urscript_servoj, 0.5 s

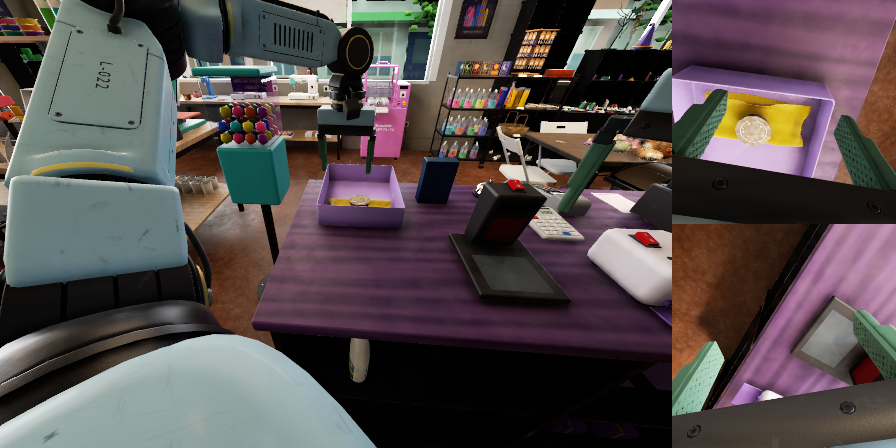R joints 123 8 -95 76 -58 97 -111, 420 10 270, 0 0 -100, 0 100 0, 110. L joints -23 129 19 91 126 -81 52, 425 440 194, 1 -1 -100, -64 77 -1, 91. Torso joints 270. Camera 77 67 398, 53 62 -58, 76 -65 0
servoj([2.1549, 0.1386, -1.6667, 1.3320, -1.0036, 1.6962, -1.9402]) # right
rq_move(0) # right
servoj([-0.4081, 2.2506, 0.3319, 1.5878, 2.1956, -1.4096, 0.9146]) # left
rq_move(44) # left
set_torso([0.270])

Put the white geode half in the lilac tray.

servoj([2.1550, 0.1383, -1.6671, 1.3315, -1.0044, 1.6959, -1.9405]) # right
servoj([-0.4040, 2.2509, 0.3307, 1.5913, 2.2016, -1.4180, 0.9172]) # left
